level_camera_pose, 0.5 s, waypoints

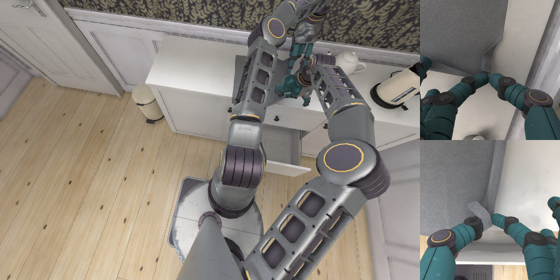R 437 821 608, 6 94 32, 98 0 -18, 0, tips 0 -13 233, 37 124 233, 0 13 236, -37 124 232. L 530 811 910, 2 100 6, 5 -6 100, 0, tips 0 13 232, 37 -124 232, 0 -14 236, -37 -124 232. Camera 1738, 0 93 37, 100 0 0
R609705402506594532598500482000t500500500i500500500m500500500r500500500 L633703477502600506505494600000t500500500i500500500m500500500r500500500

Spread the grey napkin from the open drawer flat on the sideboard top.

R604699403505592538599501486000t500515493m500476489 L628696479502600507471493595000t500487495m500521491
